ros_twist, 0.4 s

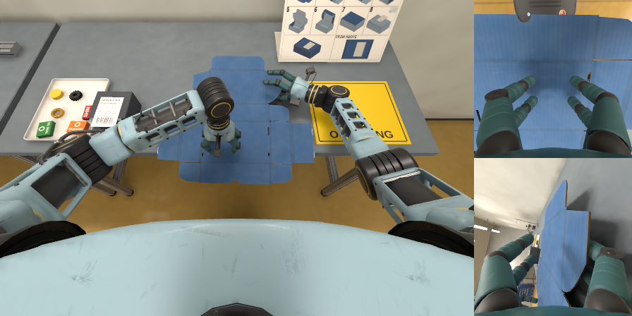R 638 -118 881, 47 86 -18, 19 -30 -94, 55, tips 19 -36 131, 19 36 131, -19 36 131, -19 -35 131. L 406 48 854, -1 0 -100, 2 100 0, 49, tips 19 33 132, 19 -33 131, -19 -33 131, -19 32 131. Base. Head 0 66. Camera 114 0 1418, 40 0 -91, 0 -100 0

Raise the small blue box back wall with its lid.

right_twist: {linear: {x: 0.000, y: 0.000, z: 0.000}, angular: {x: 0.00, y: 0.00, z: 0.00}}
right_gripper: {position: 0.055}
right_thumb: {thumb_x: 0.000, thumb_y: 0.000, thumb_z: 0.000}
right_index: {index_x: 0.000, index_y: 0.000, index_z: 0.000}
right_middle: {middle_x: 0.000, middle_y: 0.000, middle_z: 0.000}
right_ring: {ring_x: 0.000, ring_y: 0.000, ring_z: 0.000}
left_twist: {linear: {x: 0.053, y: 0.003, z: -0.051}, angular: {x: 0.00, y: 0.00, z: 0.00}}
left_gripper: {position: 0.049}
left_thumb: {thumb_x: 0.000, thumb_y: 0.000, thumb_z: 0.000}
left_index: {index_x: 0.000, index_y: 0.000, index_z: 0.000}
left_middle: {middle_x: 0.000, middle_y: 0.000, middle_z: 0.000}
left_ring: {ring_x: 0.000, ring_y: 0.000, ring_z: 0.000}
cmd_vel: {linear: {x: 0.000, y: 0.000}, angular: {z: 0.000}}
head: {pan: 0.00, tilt: 0.00}
